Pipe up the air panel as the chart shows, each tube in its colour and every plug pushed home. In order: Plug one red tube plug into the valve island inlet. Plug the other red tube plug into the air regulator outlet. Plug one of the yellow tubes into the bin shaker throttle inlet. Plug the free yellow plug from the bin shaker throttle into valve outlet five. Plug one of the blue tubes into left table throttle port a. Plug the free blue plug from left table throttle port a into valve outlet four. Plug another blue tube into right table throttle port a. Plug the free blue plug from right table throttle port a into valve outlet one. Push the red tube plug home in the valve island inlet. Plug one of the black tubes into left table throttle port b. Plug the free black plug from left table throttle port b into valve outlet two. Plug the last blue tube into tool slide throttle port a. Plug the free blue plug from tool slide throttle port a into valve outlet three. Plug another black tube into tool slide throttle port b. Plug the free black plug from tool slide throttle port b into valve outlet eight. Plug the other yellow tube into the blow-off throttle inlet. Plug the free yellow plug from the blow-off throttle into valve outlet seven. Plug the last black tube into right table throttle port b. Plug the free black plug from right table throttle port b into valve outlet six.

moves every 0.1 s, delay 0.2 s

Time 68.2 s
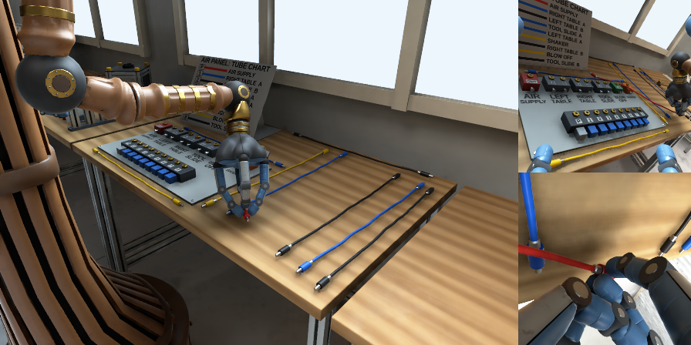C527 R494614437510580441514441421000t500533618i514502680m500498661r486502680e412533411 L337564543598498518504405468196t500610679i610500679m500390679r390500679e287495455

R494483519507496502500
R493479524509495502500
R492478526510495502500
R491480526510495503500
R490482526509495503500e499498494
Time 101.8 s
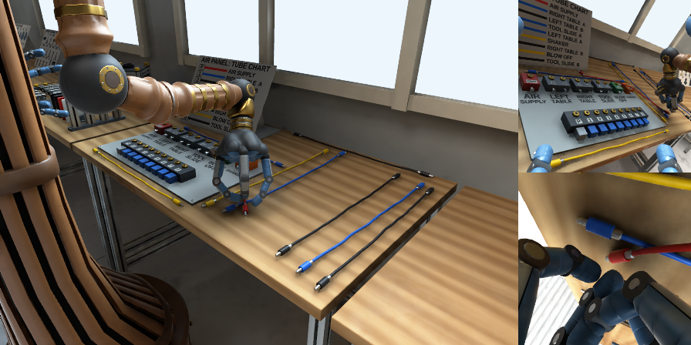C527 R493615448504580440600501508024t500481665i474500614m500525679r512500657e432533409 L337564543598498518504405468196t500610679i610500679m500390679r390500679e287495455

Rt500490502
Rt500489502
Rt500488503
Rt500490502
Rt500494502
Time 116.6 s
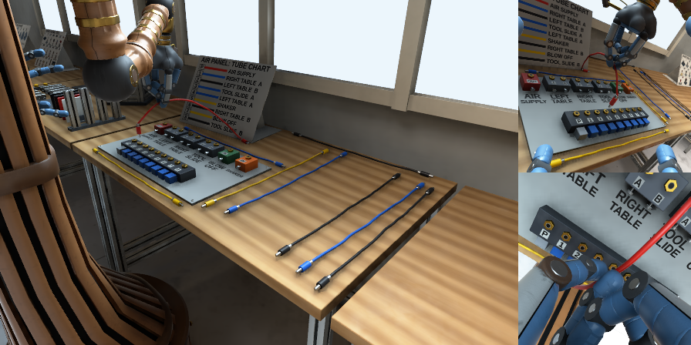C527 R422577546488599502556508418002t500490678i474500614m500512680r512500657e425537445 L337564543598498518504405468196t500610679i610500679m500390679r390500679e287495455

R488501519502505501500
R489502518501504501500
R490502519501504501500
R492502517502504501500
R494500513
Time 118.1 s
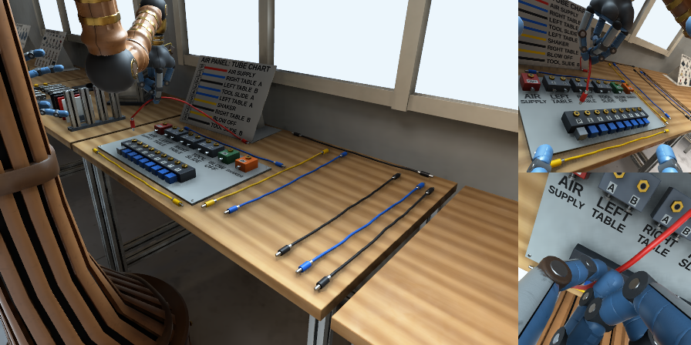C527 R413578563488599506546511412002t500490678i474500614m500512680r512500657e421536458 L337564544598498518504405468196t500610679i610500679m500390679r390500679e287495455

hold
hold
hold
hold
hold
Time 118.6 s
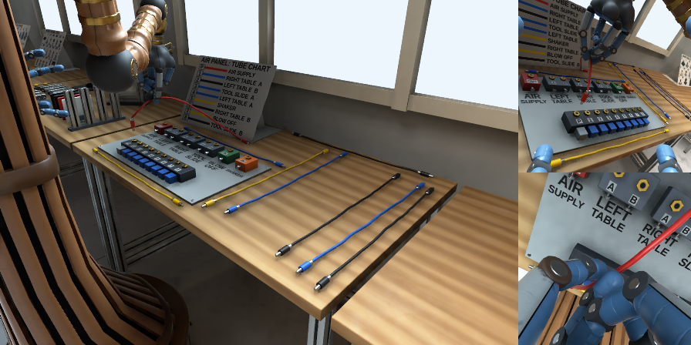C527 R413578562488599506546511412002t500490678i474500614m500512680r512500657e421536458 L337564544598498518504405468196t500610679i610500679m500390679r390500679e287495455

hold
hold
hold
hold
hold
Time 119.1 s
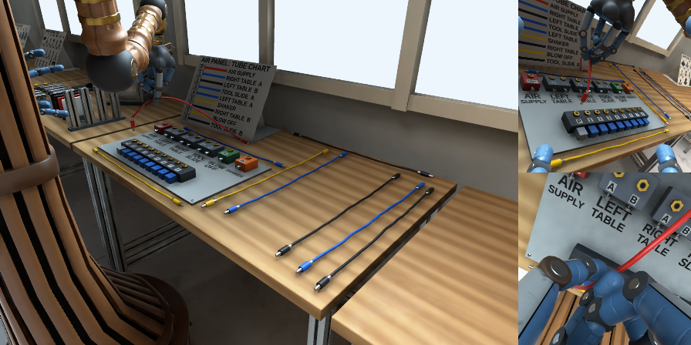C527 R413578562488599506546511412002t500490678i474500614m500512680r512500657e421536458 L337564544598498518504405468196t500610679i610500679m500390679r390500679e287495455

R500502499
R499504499
R499505498
R499506498
R500507498
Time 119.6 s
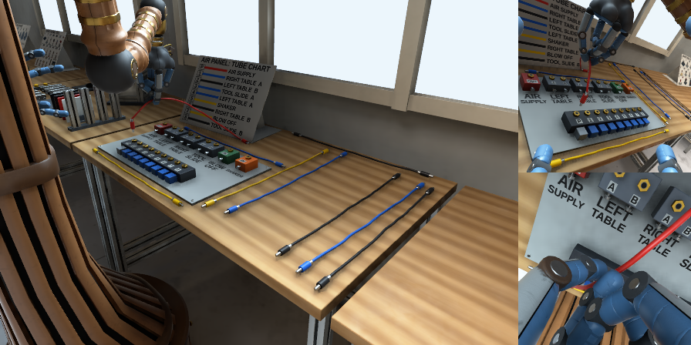C527 R412579562488599506546511412002t500490678i474500614m500512680r512500657e421536458 L337564544598498518504405468196t500610679i610500679m500390679r390500679e287495455

R500508499
R500509498
R500508498
R500506499
R501504499
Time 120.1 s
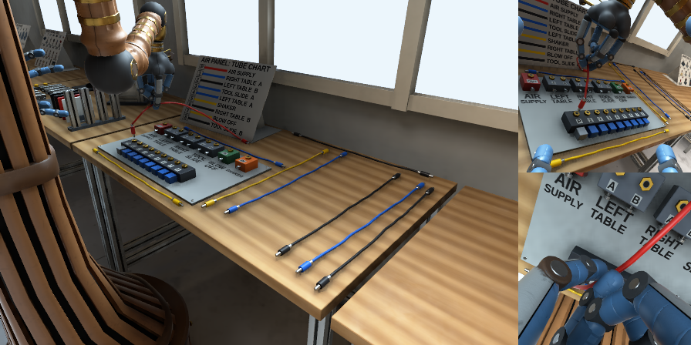C527 R412584562488599506546511412002t500490678i474500614m500512680r512500657e422536456 L337564544598498518504405468196t500610679i610500679m500390679r390500679e287495455

R501502499
hold
hold
hold
hold
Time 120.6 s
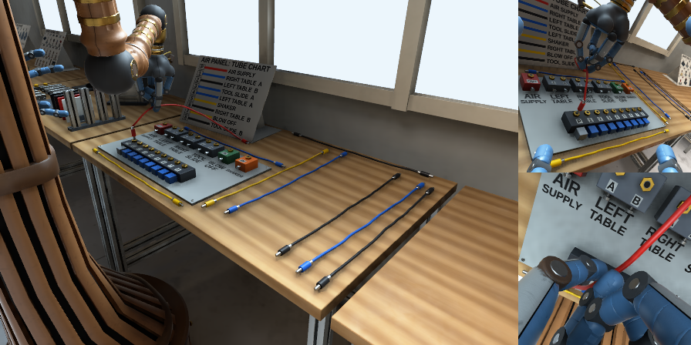C527 R412585562488599506546511412002t500490678i474500614m500512680r512500657e422536456 L337564544598498518504405468196t500610679i610500679m500390679r390500679e287495455

hold
hold
R500500500
R500500501
hold
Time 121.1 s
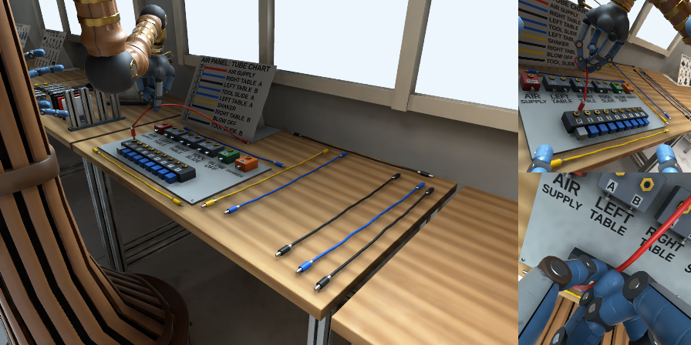C527 R412585562488599506546511412002t500490678i474500614m500512680r512500657e422536456 L337564544598498518504405468196t500610679i610500679m500390679r390500679e287495455

hold
R501501499
R501502499
R501502499
R500503499
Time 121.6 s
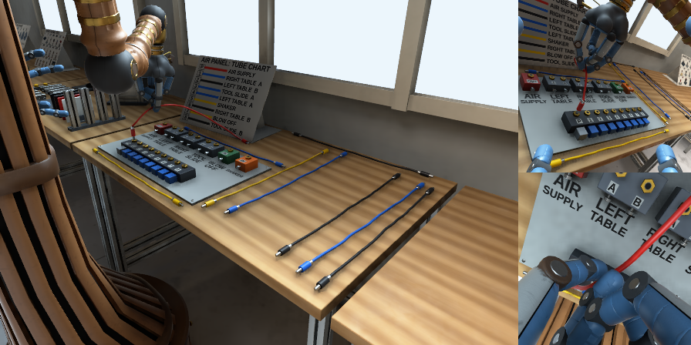C527 R412586562488599506546511412002t500490678i474500614m500512680r512500657e422536456 L337564544598498518504405468196t500610679i610500679m500390679r390500679e287495455

R500503499
R501502499
R501501499
R501501499
hold
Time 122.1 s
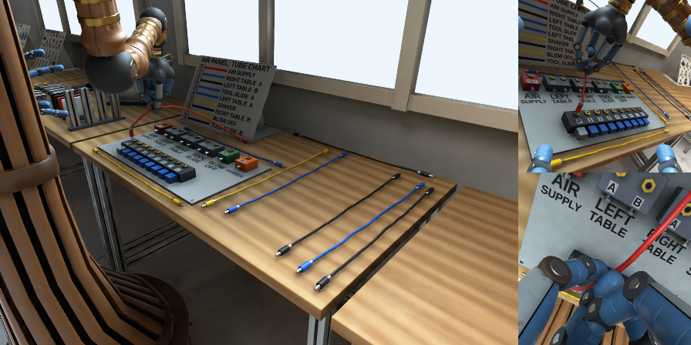C527 R412587562488599506546511412002t500490678i474500614m500512680r512500657e422536456 L337564544598498518504405468196t500610679i610500679m500390679r390500679e287495455

hold
hold
hold
hold
R501498500
R501496500
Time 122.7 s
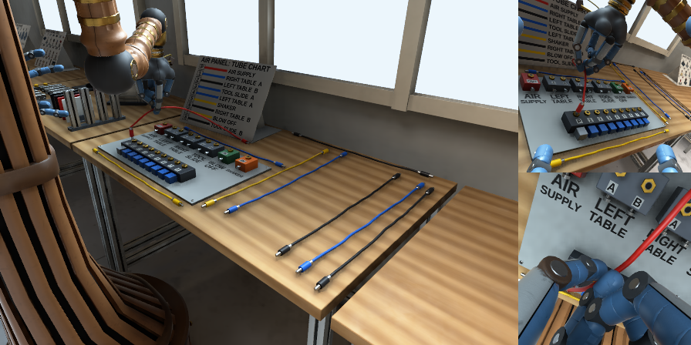C527 R412588562488599506546511412002t500490678i474500614m500512680r512500657e422536456 L337564544598498518504405468196t500610679i610500679m500390679r390500679e287495455

R500496499
R500496499
R500496499
R501496499
hold
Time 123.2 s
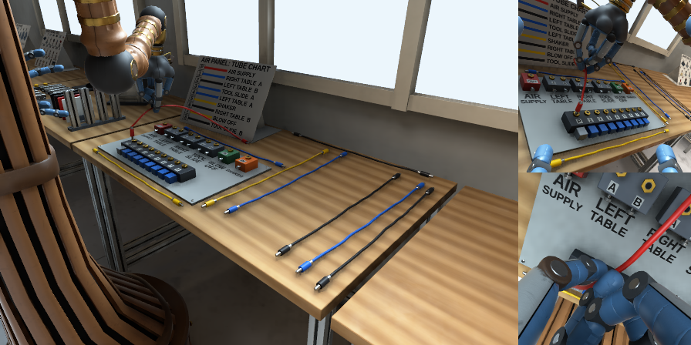C527 R412586562488599506546511412002t500490678i474500614m500512680r512500657e422536456 L337564544598498518504405468196t500610679i610500679m500390679r390500679e287495455

R501499499
hold
hold
hold
hold
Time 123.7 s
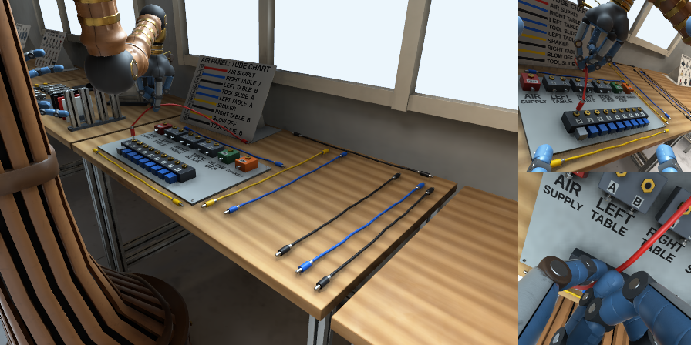C527 R412585562488599506546511412002t500490678i474500614m500512680r512500657e422536456 L337564544598498518504405468196t500610679i610500679m500390679r390500679e287495455

hold
hold
hold
hold
hold
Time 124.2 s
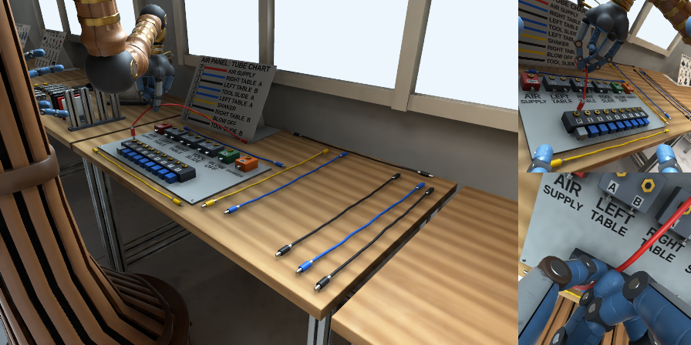C527 R412585562488599506546511412002t500490678i474500614m500512680r512500657e422536456 L337564544598498518504405468196t500610679i610500679m500390679r390500679e287495455

hold
hold
hold
hold
hold
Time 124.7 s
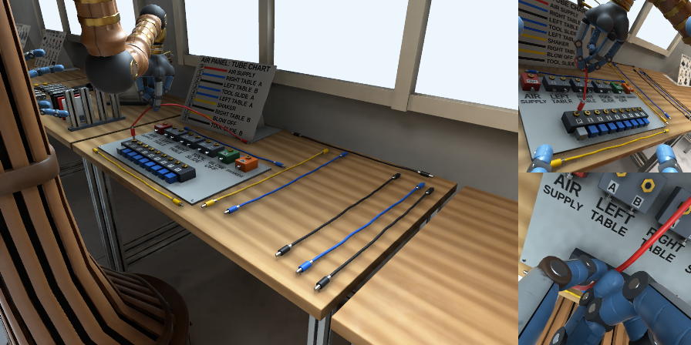C527 R412585562488599506546511412002t500490678i474500614m500512680r512500657e422536456 L337564544598498518504405468196t500610679i610500679m500390679r390500679e287495455

hold
hold
R500500500
hold
R500500501
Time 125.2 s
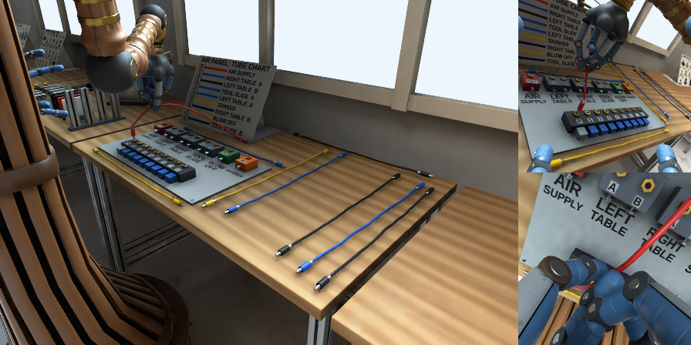C527 R412585562488599506546511412002t500490678i474500614m500512680r512500657e422536456 L337564544598498518504405468196t500610679i610500679m500390679r390500679e287495455

hold
R501500500
hold
hold
hold
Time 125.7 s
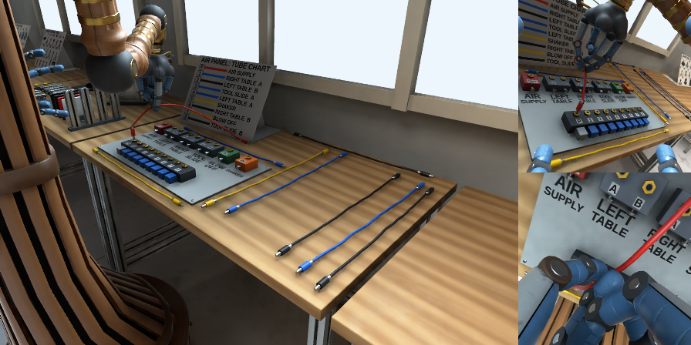C527 R411586563488599506546511412002t500490678i474500614m500512680r512500657e421536457 L337564544598498518504405468196t500610679i610500679m500390679r390500679e287495455

hold
hold
hold
R501500498
hold
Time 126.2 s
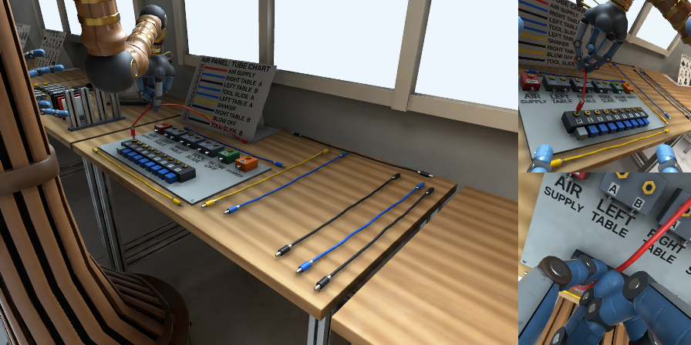C527 R411585563488599506546511412002t500490678i474500614m500512680r512500657e421536457 L337564544598498518504405468196t500610679i610500679m500390679r390500679e287495455

R501500498
hold
R501500498
hold
R501501499
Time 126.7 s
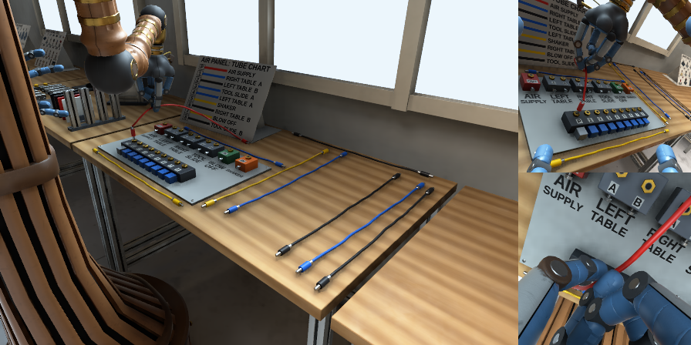C527 R412586563488599506546511412002t500490678i474500614m500512680r512500657e422536456 L337564544598498518504405468196t500610679i610500679m500390679r390500679e287495455

R501502499
hold
R501501499
R501500499
hold
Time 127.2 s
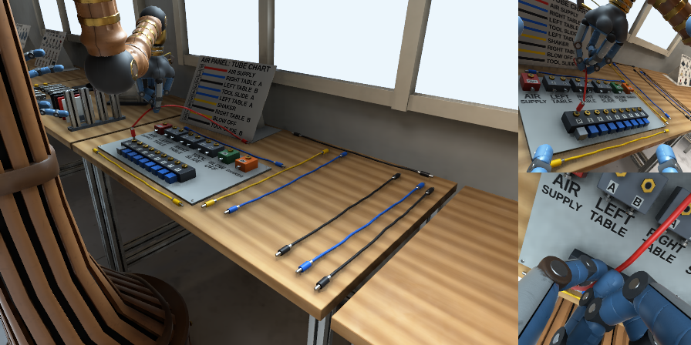C527 R412586562488599506546511412002t500490678i474500614m500512680r512500657e422536456 L337564544598498518504405468196t500610679i610500679m500390679r390500679e287495455

hold
hold
hold
hold
hold
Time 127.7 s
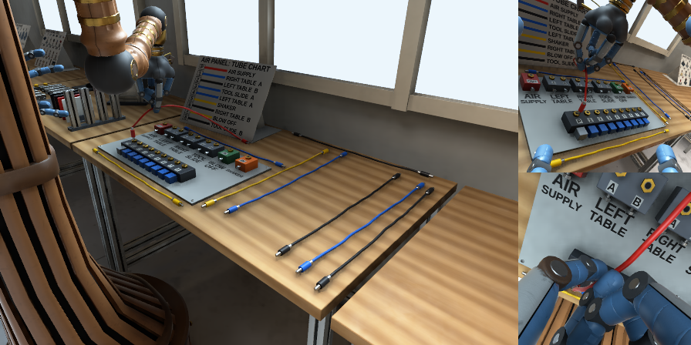C527 R412586562488599506546511412002t500490678i474500614m500512680r512500657e422536456 L337564544598498518504405468196t500610679i610500679m500390679r390500679e287495455

R501499499
R501498500
R500497500
R500497499
hold
hold
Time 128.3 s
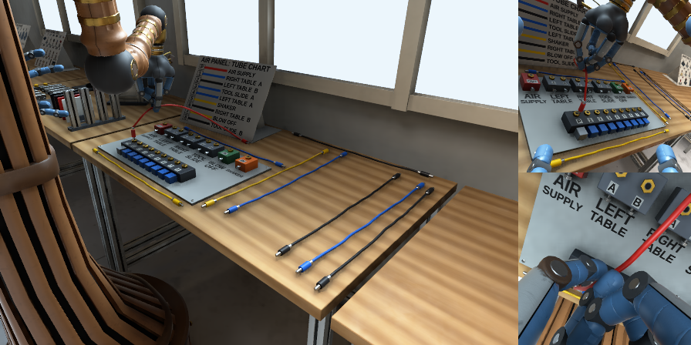C527 R412586562488599506546511412002t500490678i474500614m500512680r512500657e422536456 L337564544598498518504405468196t500610679i610500679m500390679r390500679e287495455

hold
hold
hold
hold
hold
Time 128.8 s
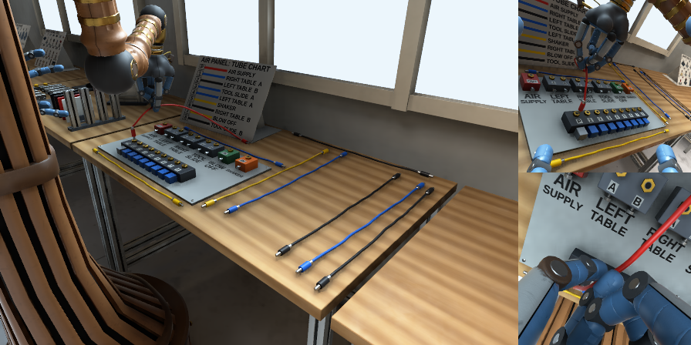C527 R412585562488599506546511412002t500490678i474500614m500512680r512500657e422536456 L337564544598498518504405468196t500610679i610500679m500390679r390500679e287495455

hold
hold
hold
hold
hold
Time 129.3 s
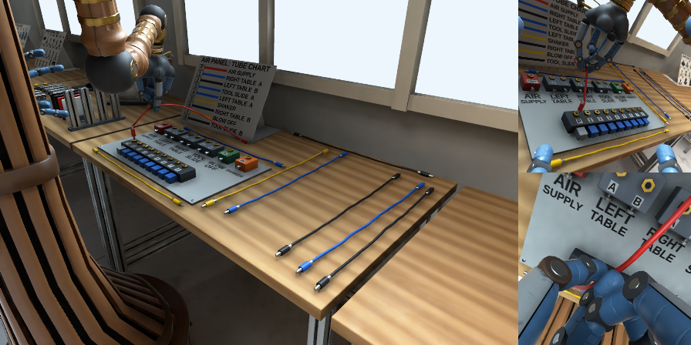C527 R412586562488599506546511412002t500490678i474500614m500512680r512500657e422536456 L337564544598498518504405468196t500610679i610500679m500390679r390500679e287495455

hold
hold
hold
hold
hold
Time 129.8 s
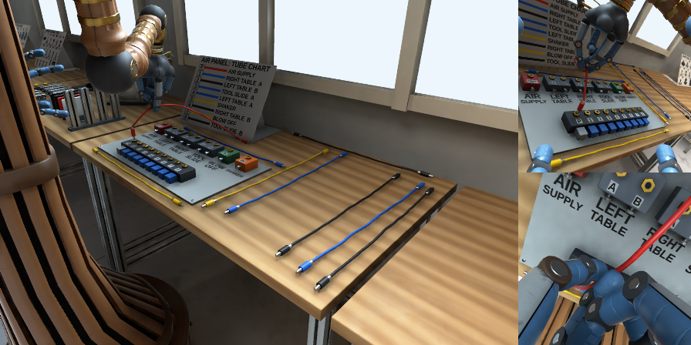C527 R412586562488599506546511412002t500490678i474500614m500512680r512500657e422536456 L337564544598498518504405468196t500610679i610500679m500390679r390500679e287495455

hold
hold
hold
hold
hold
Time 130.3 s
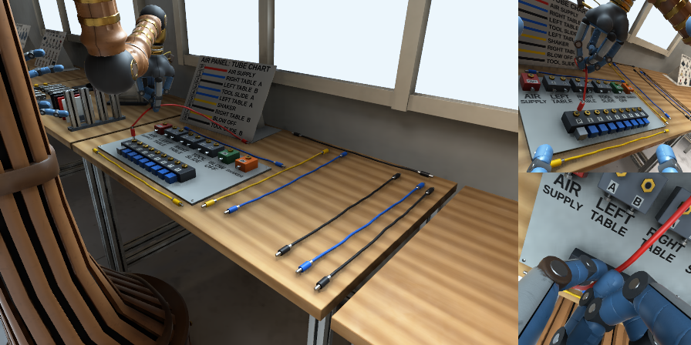C527 R412586562488599506546511412002t500490678i474500614m500512680r512500657e422536456 L337564544598498518504405468196t500610679i610500679m500390679r390500679e287495455

Li502500499r498500499
Li510500496r490500496
Li517500492r483500492
Li524500487r476500487
Li524500486r476500486
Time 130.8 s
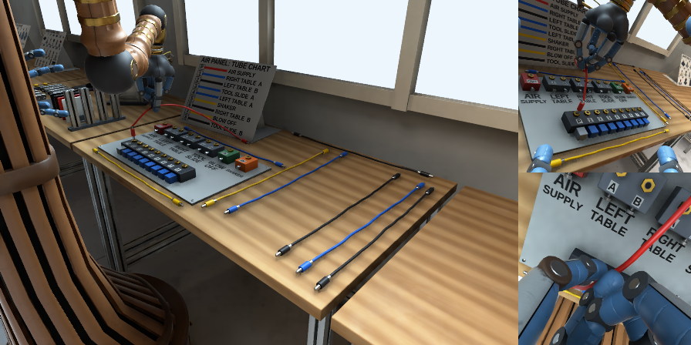C527 R412586562488599506546511412002t500490678i474500614m500512680r512500657e422536456 L337564544598498518504405468196t500610679i615500677m500390679r385500677e287495455

Li520500486r480500486
Li512500491r488500491
hold
Li505500496r495500496
Lt500495500m500505500
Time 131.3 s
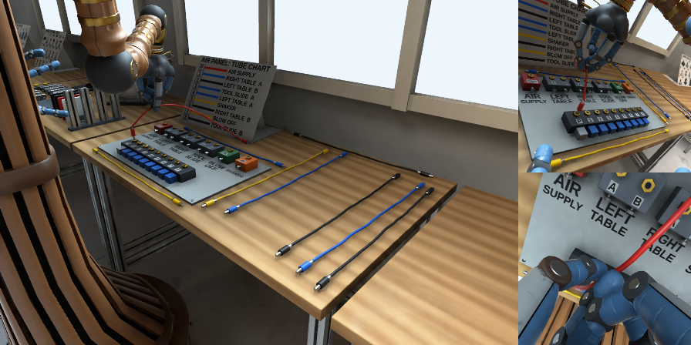C527 R412586562488599506546511412002t500490678i474500614m500512680r512500657e422536456 L337564544598498518504405468196t500610679i642500661m500390679r358500661e287495455

Lt500490500i501500499m500511500r499500499
Lt500488500i501500499m500512500r499500499
Lt500490500m500511500
Lt500493500m500511500
Lt500495500m500511500
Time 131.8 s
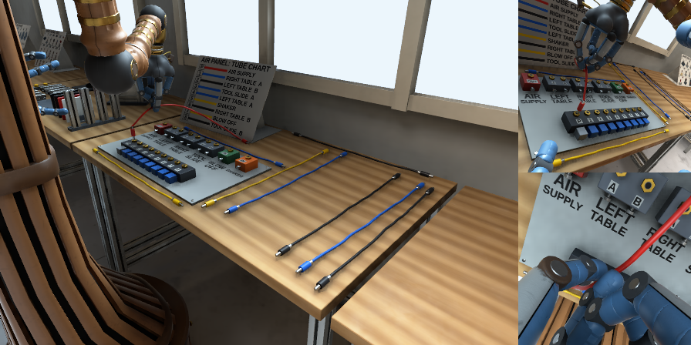C527 R412586562488599506546511412002t500490678i474500614m500512680r512500657e422536456 L337564544598498518504405468177t500599679i644500659m500402679r356500659e287495455

Lt500495500m500511500
Lt500494500m500511500
Lt500493500m500511500
Lt500492500m500511500
Lt500492500m500512500
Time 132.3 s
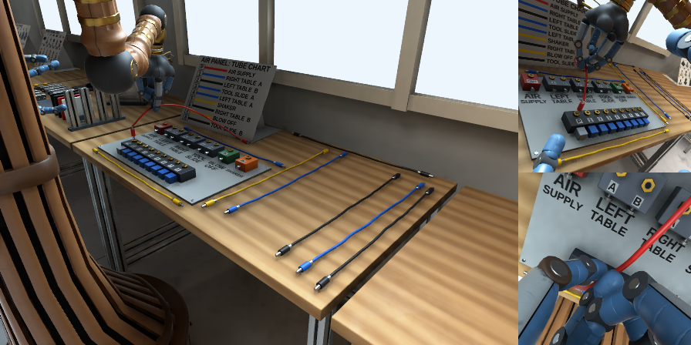C527 R412586562488599506546511412002t500490678i474500614m500512680r512500657e422536456 L337564544598498518504405468152t500589679i644500659m500418679r356500659e287495455

Lt500492500m500512500
Lt500492500m500512500
Lt500492500m500512500
Lt500492500m500512500
Lt500491500m500512500
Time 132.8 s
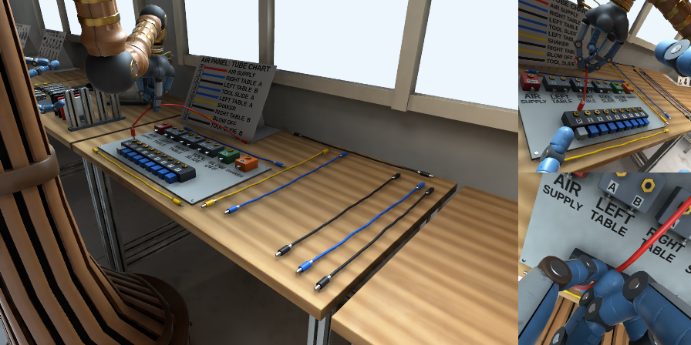C527 R412586562488599506546511412002t500490678i474500614m500512680r512500657e422536456 L337564544598498518504405468122t500577679i644500659m500435679r356500659e287495455

Lt500489500m500513500
Lt500488500m500513497
Lt500488499m500513492
Lt500487500m500512489
Lt500487500m500511487
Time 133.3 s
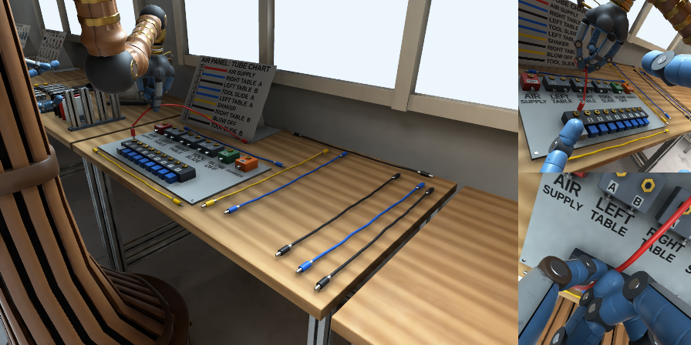C527 R412586562488599506546511412002t500490678i474500614m500512680r512500657e422536456 L337564544598498518504405468088t500561679i644500659m500453678r356500659e287495455

Lt500488497m500511491
Lt500488491m500511495
Lt500489487m500510498
Lt500488487m500506499
Lt500489492m500506499
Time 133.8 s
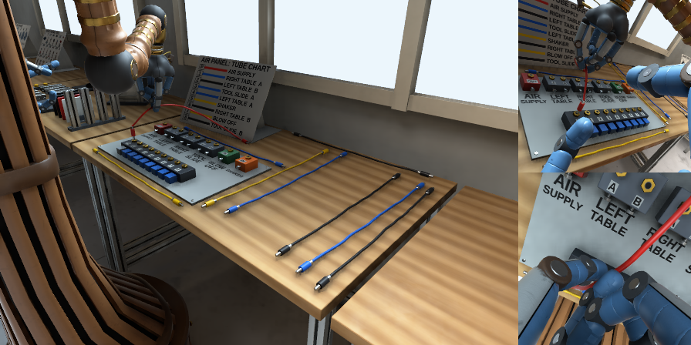C527 R412586562488599506546511412002t500490678i474500614m500512680r512500657e422536456 L337564544598498518504405468050t500541673i644500659m500471664r356500659e287495455

Lt500492496
Lt500494499
Lt500496500m500501500
Lt500496500
Lt500495500
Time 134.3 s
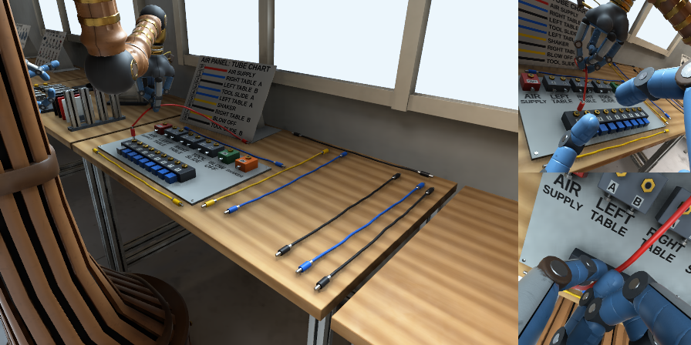C527 R412586562488599506546511412002t500490678i474500614m500512680r512500657e422536456 L337564544598498518504405468029t500527663i644500659m500478662r356500659e287495455

Lt500498499i501500499m500503499r499500499
Lt500499500i502500498m500500501r498500498
Lt500499500
Li503500497m500499501r497500497
Lm500499500
hold
Lt500495500i502500498m500505500r498500498
hold
Lt500495500m500505500
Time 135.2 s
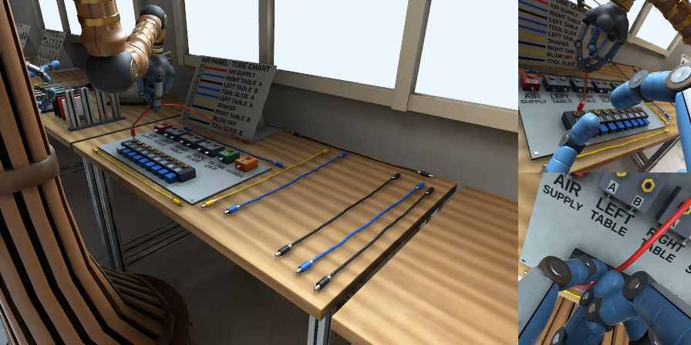C527 R412586562488599506546511412002t500490678i474500614m500512680r512500657e422536456 L337564544598498518504405468024t500522663i643500660m500478663r357500660e287495455

Li503500497r497500497
Lt500497498i502500498m500506496r498500498
Lt500499500i504500497m500502500r496500497
Lt500497498i503500497m500504497r497500497
Lt500494496i499500500m500509494r501500500
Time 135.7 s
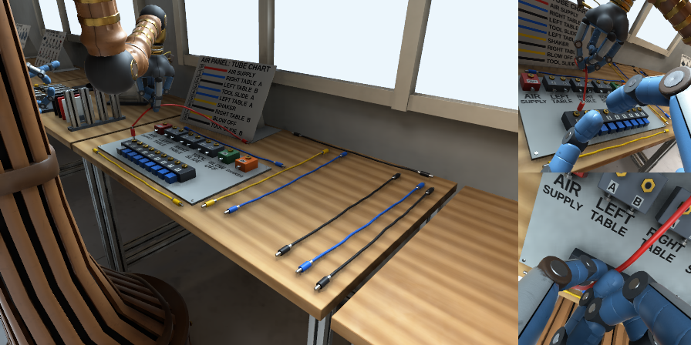C527 R412586562488599506546511412002t500490678i474500614m500512680r512500657e422536456 L337564544598498518504405468012t500516662i642500661m500484663r358500661e287495455

Lt500500501i502500498m500500501r498500498
Lt500499499i498500501m500503498r502500501
Lt500503503i503500497m500495504r497500497
Lt500501502i502500498m500497503
hold
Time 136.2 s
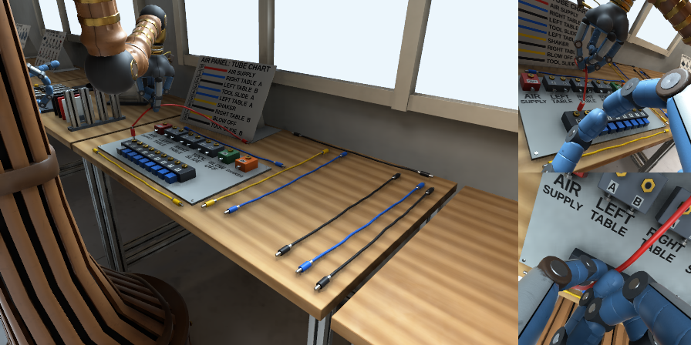C527 R412586562488599506546511412002t500490678i474500614m500512680r512500657e422536456 L337564544598498518504405468004t500513661i644500659m500490660r356500659e287495455

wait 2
Li499500500r502500501
Li488500509r512500509
Lr512500509
Li488500509r512500509
Li487500508r513500508
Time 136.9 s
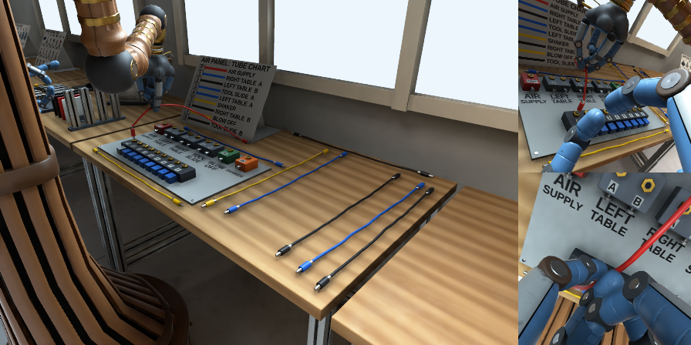C527 R412586562488599506546511412002t500490678i474500614m500512680r512500657e422536456 L337564544598498518504405468008t500514663i640500661m500487663r360500662e287495455

Li487500508r513500508
Li487500507r513500507
Li487500507r513500507
Li486500506r514500506
Li486500506r514500506
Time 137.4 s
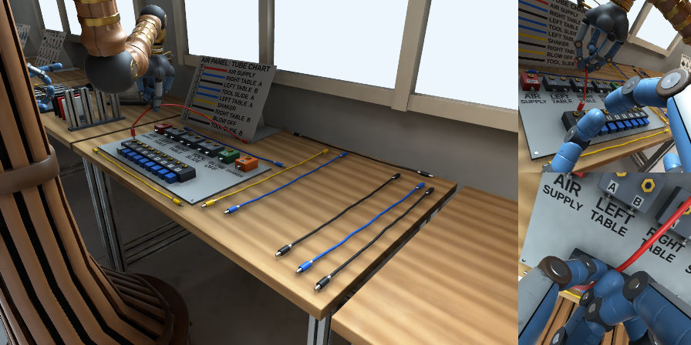C527 R412586562488599506546511412002t500490678i474500614m500512680r512500657e422536456 L337564544598498518504405468008t500514663i621500673m500487663r379500674e287495455

Li486500505r514500505
Li486500504r514500504
Li486500504r514500504
Li486500503r514500503
Li486500503r514500503
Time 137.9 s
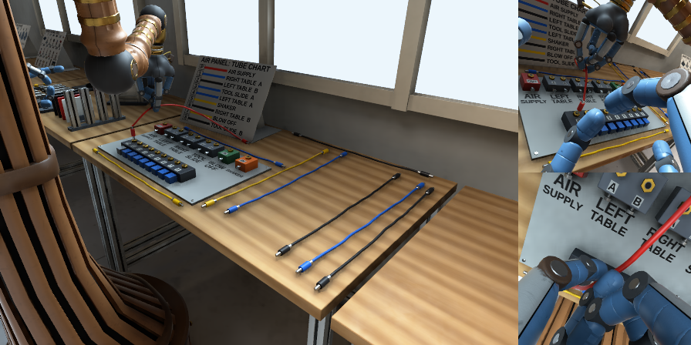C527 R412586562488599506546511412002t500490678i474500614m500512680r512500657e422536456 L337564544598498518504405468008t500514663i601500681m500487663r400500682e287495455

Li486500502r514500502
Li486500502r515500502
Li486500501r515500501
Li486500501r514500501
Li486500500r514500500
